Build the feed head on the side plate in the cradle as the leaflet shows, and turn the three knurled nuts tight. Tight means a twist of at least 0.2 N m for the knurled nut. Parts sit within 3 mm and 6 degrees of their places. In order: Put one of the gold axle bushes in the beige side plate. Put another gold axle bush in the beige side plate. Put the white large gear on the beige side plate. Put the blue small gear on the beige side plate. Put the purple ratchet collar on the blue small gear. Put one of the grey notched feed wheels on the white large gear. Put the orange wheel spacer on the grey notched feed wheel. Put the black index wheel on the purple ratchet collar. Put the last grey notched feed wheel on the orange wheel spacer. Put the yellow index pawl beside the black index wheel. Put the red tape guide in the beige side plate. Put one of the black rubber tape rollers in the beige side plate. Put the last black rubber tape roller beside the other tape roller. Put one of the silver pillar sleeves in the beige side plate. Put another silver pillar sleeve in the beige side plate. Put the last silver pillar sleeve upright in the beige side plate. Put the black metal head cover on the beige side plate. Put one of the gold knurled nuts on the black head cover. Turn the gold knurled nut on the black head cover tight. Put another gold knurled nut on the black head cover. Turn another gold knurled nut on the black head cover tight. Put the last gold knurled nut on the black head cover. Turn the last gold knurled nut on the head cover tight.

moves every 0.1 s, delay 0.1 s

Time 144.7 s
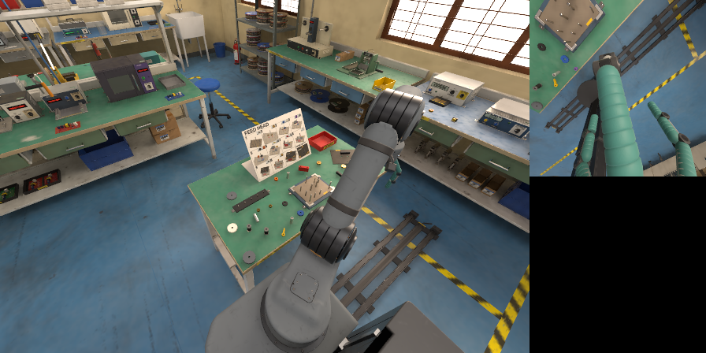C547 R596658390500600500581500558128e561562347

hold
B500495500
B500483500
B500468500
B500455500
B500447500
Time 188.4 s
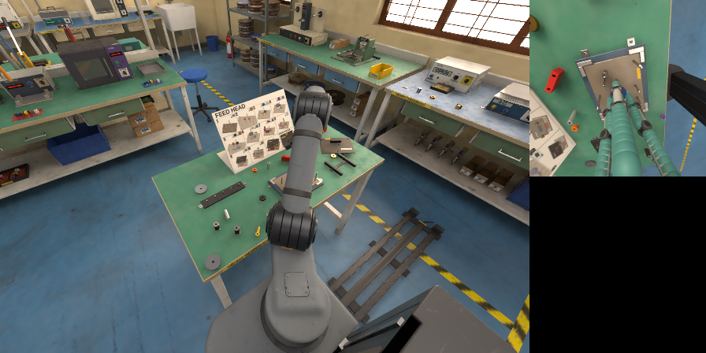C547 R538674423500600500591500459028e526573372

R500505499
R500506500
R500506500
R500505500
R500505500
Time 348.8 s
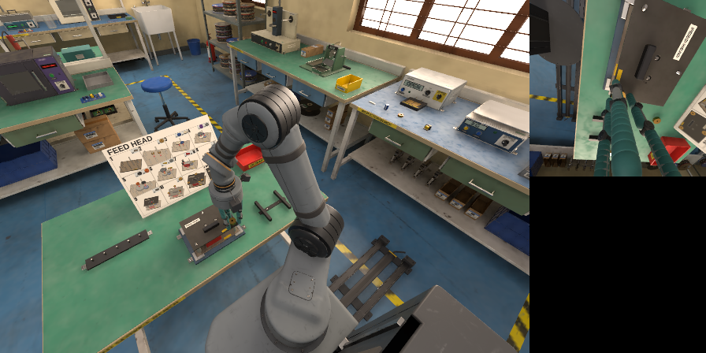C547 R466674355500600500401500484035e498555334

R500499500500487500500
hold
hold
R499500500500526500482
R500500500500550500500e503501499
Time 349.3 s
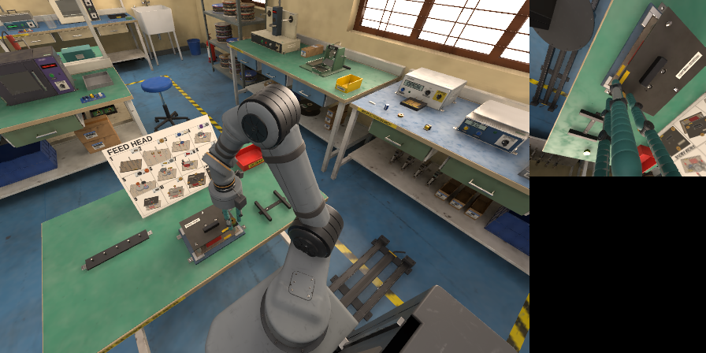C547 R466674355500600500405500468035e498555334

R500501500500559500500
R501500500500559500500
R500500500500559500500
R500500500500560500500
R500500500500560500500
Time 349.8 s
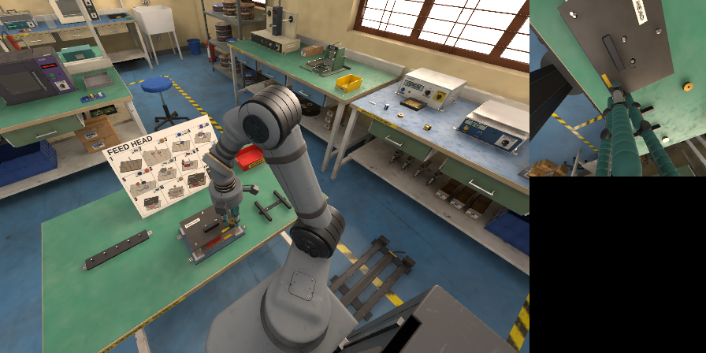C547 R466674355500600500428500570026e499555334

R500500500500560500500
R500500500500559500490e503503499
R500500500500560500500
R500500500500559500500
R500500500500559500500
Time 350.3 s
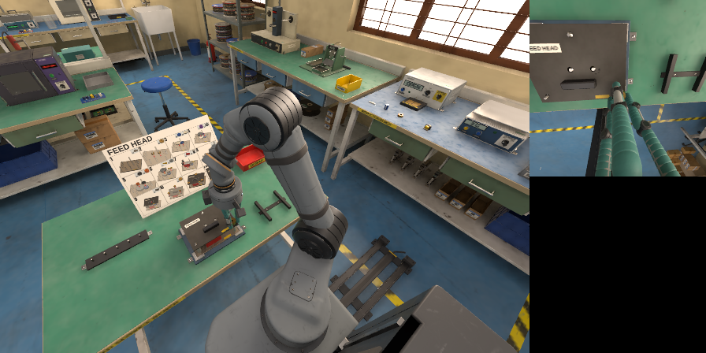C547 R466674355500600500532500595025e499556334

R500500500500559500500
R500500500500560500500
R500500500500560500500
R500500500500559500500
R500500500500560500500
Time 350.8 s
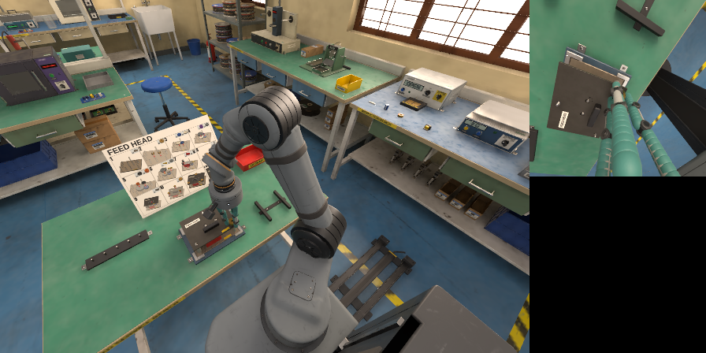C547 R466674355500600500599500513025e498555334

R500500500500560500500
R500500500500560500500
R500500500500559500500e503503499
R500500500500560500500
R500500500500560500500
